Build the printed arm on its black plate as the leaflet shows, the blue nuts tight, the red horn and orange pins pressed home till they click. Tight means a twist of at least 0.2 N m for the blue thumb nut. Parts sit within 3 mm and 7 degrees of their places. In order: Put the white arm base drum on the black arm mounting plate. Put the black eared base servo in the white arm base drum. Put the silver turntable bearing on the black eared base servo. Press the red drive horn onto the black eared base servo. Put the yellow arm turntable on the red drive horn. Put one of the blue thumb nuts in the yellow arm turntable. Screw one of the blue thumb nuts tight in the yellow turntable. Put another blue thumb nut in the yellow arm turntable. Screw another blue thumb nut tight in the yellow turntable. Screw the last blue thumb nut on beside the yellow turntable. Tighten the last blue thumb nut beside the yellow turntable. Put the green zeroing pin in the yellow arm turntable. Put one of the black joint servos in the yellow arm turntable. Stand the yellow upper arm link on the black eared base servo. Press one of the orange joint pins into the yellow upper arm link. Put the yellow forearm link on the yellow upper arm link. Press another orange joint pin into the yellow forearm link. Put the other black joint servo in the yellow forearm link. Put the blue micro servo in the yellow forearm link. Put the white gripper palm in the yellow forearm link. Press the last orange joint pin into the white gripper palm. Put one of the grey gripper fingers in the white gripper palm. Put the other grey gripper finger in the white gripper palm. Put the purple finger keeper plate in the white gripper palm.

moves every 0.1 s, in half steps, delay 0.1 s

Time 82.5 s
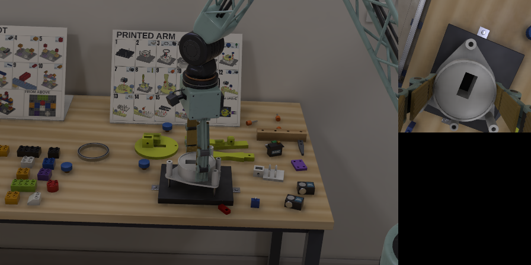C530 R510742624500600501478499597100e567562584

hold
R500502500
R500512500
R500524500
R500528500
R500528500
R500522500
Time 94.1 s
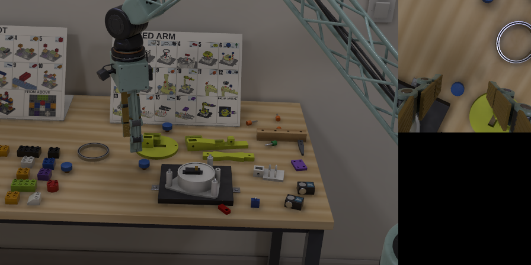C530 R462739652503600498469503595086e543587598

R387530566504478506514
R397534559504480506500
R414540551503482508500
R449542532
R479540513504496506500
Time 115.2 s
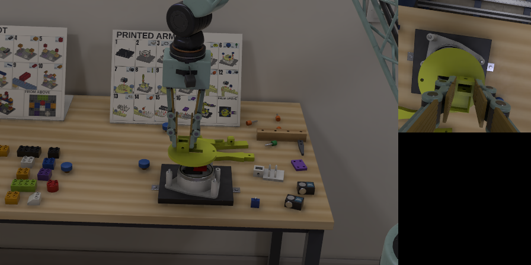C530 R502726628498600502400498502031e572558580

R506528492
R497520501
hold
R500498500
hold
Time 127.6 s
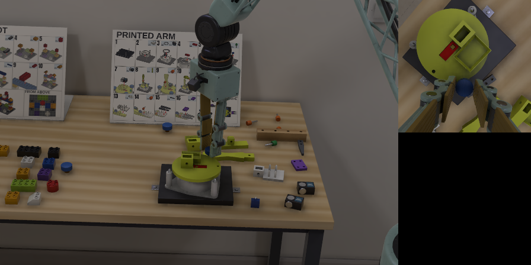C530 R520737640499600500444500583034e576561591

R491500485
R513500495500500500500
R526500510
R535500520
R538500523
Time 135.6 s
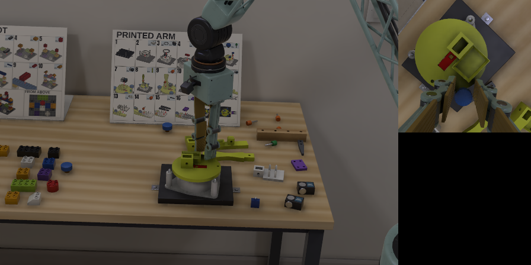C530 R517738637501600500445500583034e573561589

R540500522
R536500523
R519500517
R501502512
R481502498
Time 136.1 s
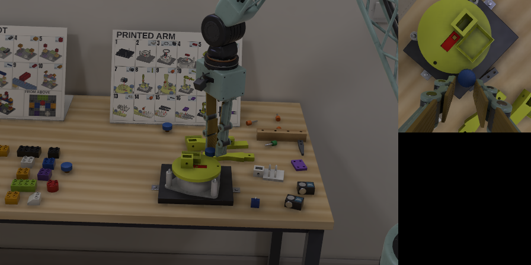C530 R524738642499600499445500583034e578560593

R470500484
R462500477
R466500478
R480500482
R499500487
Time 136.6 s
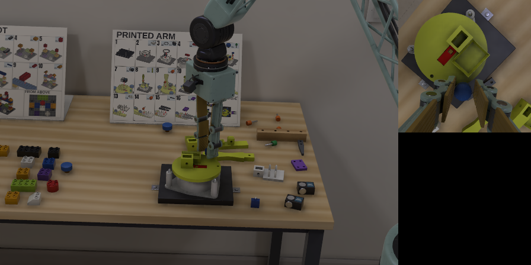C530 R517738639501600500445501583034e573562591

R519500502
R532498517
R538498523
R536500523
R520500518
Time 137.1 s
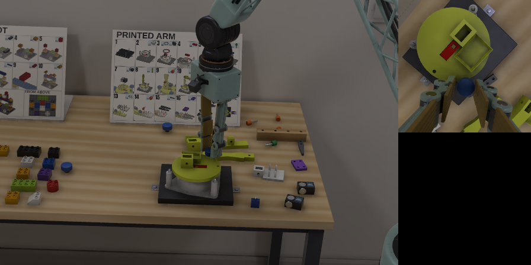C530 R522738640499600500445500583035e576561591

R501500512
R479502497
R470502484
R462500477
R464500477
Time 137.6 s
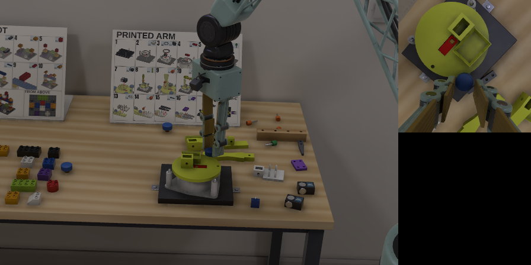C530 R521738641500600499445501583035e576561592

R480500482
R501500487
R521500503
R529498518
R538500523
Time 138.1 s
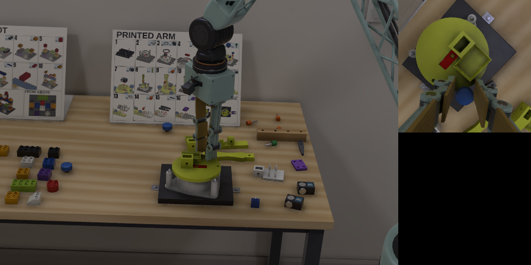C530 R518738638500600500445500583035e574561590

R537500521
R520500518
R501500513
R480500500
R471502482
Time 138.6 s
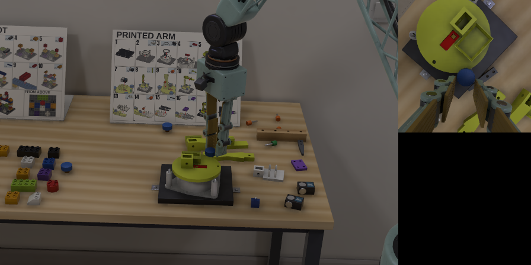C530 R524738643499600500445500583034e578561593

R462502477
R464500477
R480498480
R498500486
R519500502
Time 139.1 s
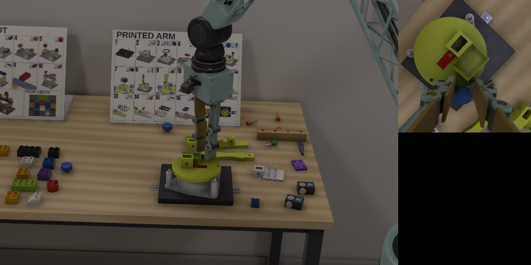C530 R516738638501600500445501583034e573562590

R531500518
R540500524
R539502522
R520502518
R503502512
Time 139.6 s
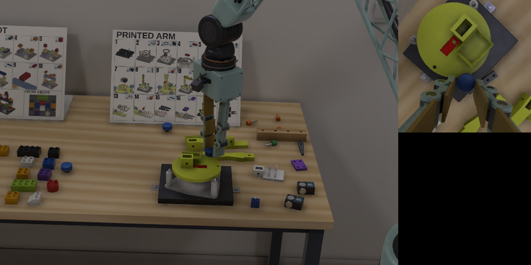C530 R523738642499600500445500583035e577561592

R483500494
R476500480
R480500482
hold
hold
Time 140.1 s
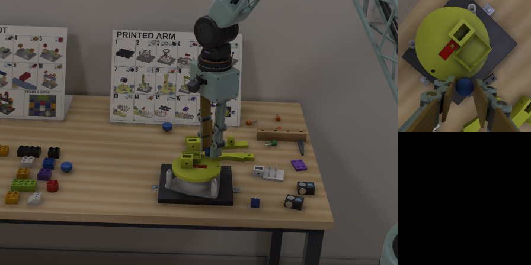C530 R520738640501600500445500583034e575561591

R500500500499500502483
hold
hold
hold
hold
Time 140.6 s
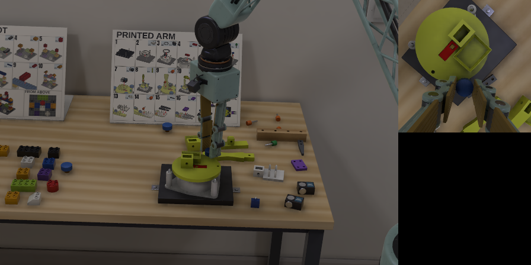C530 R520738640500600500445500583030e575561591

hold
R500500500500532500500
R500500500500564500500
R500500500500576500500
R500500500500578500500
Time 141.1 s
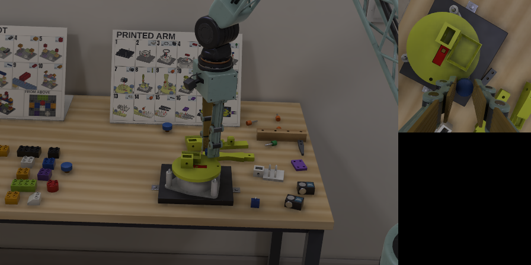C530 R520738640500600500472500596030e575561591

R500500500500580500500
R500500500500572500500
R500500500500546500500
hold
hold
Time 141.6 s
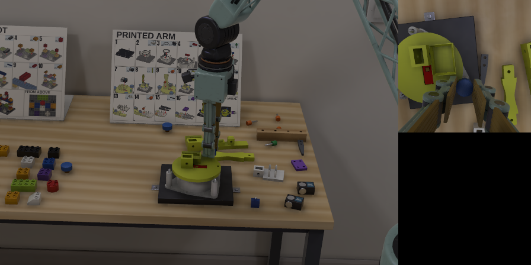C530 R520738640500600500527500596029e575561591

hold
R501500498500504500510
hold
hold
hold
hold
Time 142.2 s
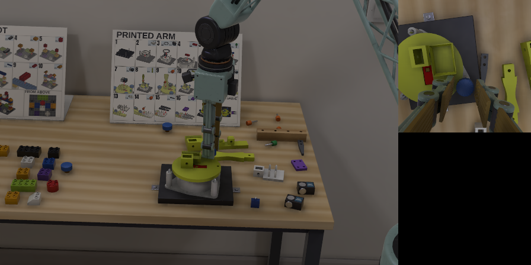C530 R520738640500600500528500596039e575561591

hold
R500484500
R499466502
R495442511500496500500
R488430527498490499500
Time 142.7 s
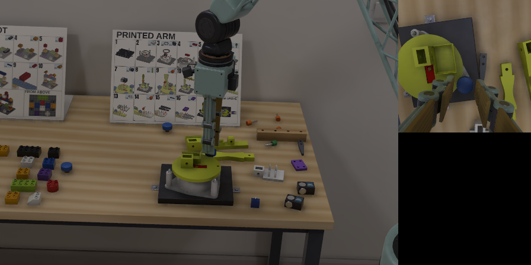C530 R520733640500600500528500596039e577559590

R474446554499482497500
R461478581499474497503
R452514597498468499500
R450530602500466500500
R449540604502466501500
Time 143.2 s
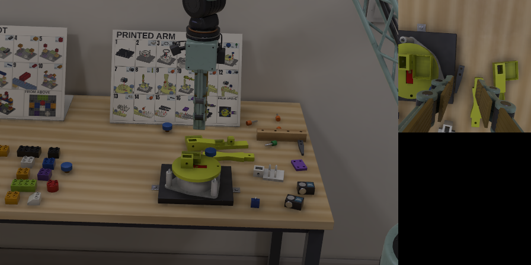C530 R511725659501600498506502600042e576563596

R449540604503464503500
R449540604505464504500
R449540604505466502500
R449540604505466502503
R450540602505466504500
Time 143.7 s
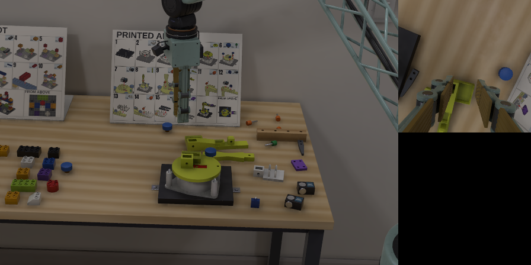C530 R498735687502600498473503596042e564582616

R455546591505468504500
R462550575505474504500
R478546545505486504500
R492538518
R498522504507498503500
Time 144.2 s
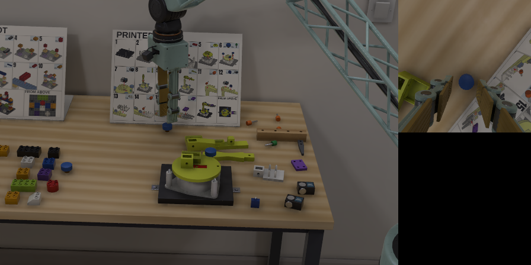C530 R489747706501600497453503588045e555603631

hold
hold
hold
R498512499500498500500
R498522499500496500500
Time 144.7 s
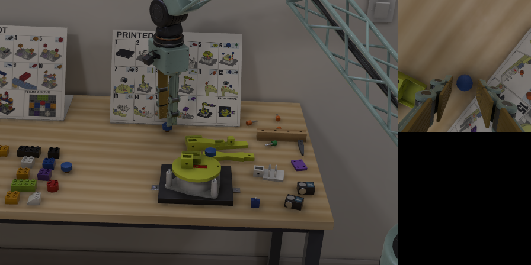C530 R489749707500600500452500588045e555603631

R498528499
R500522500
R500512500
hold
R500498500
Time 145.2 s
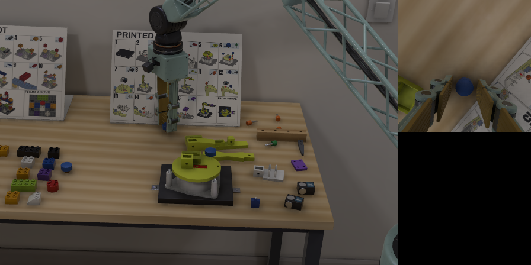C530 R489754706500600500451500587045e554606632

R499500502500500500472
hold
R500500500
hold
hold
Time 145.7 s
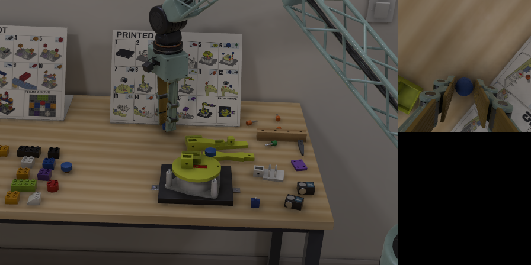C530 R488754707500600500451500587031e554606632

hold
hold
hold
R500484500
R502466496
R506442483500496500500
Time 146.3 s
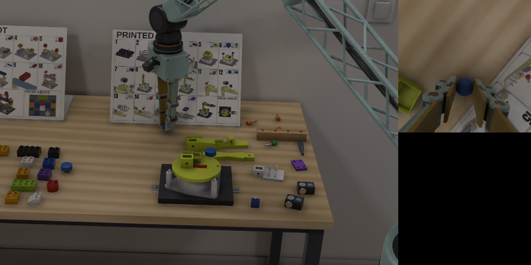C530 R488753707500600500451500587030e554605632

R513432462500492500500
R525438430498486499500
R536458404498480499500
R540474391496478498500
R543476385497476497500
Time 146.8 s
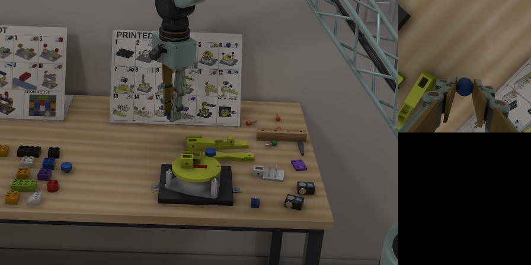C530 R493739692499600501442498581030e561587619

R541478385495476496500
R541476385495478496500
R542476387495478496500
R543478385495476496500
R543478385493476497500
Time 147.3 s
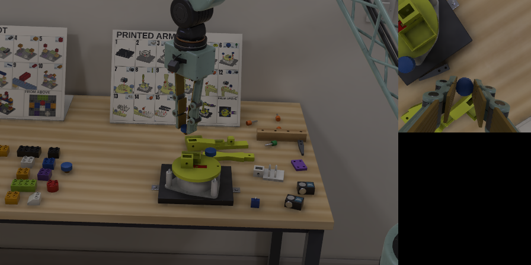C530 R504732661499600503426497567030e570568599

R543478385493476497500
R542476387495476496500
R540478386495478496500
R539480388495478498500
R539488393495478498500
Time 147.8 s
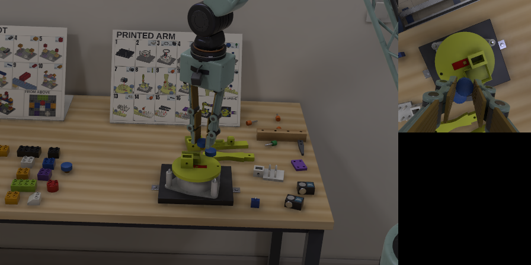C530 R515726629499600503413498549030e580554579

R531514415495482498500
R521544444495488498500
R508552473
R501540492496498498500
R500520500
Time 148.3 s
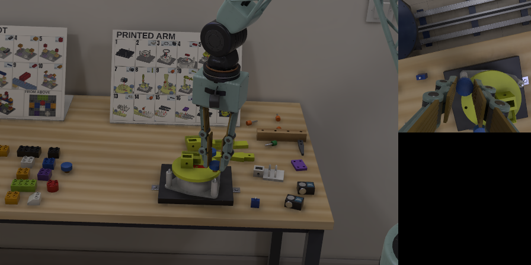C530 R522731609499600501407499536030e581551571

R500506500
hold
hold
R500502500
R499504502
